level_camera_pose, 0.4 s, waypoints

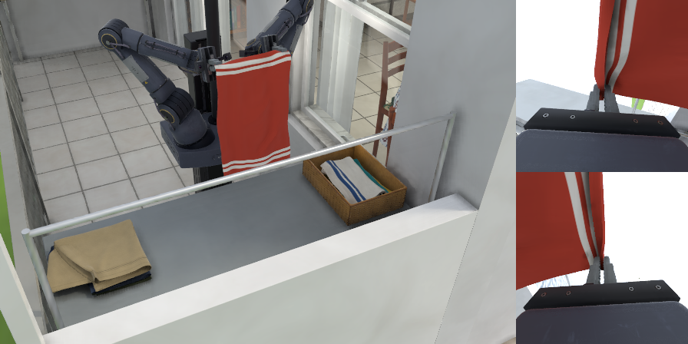R -128 745 1540, 40 -35 -85, -15 -94 31, 6. L 81 747 1638, 40 -34 -85, 14 94 -31, 8. Base. Camera 2143, 0 60 80, 100 0 0
R468686635540465415485406531006 L520687659540466415514594469008 B500500500

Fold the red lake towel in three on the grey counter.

R470686635540466415486406531007 L522687659540466415514594469004 B498496499
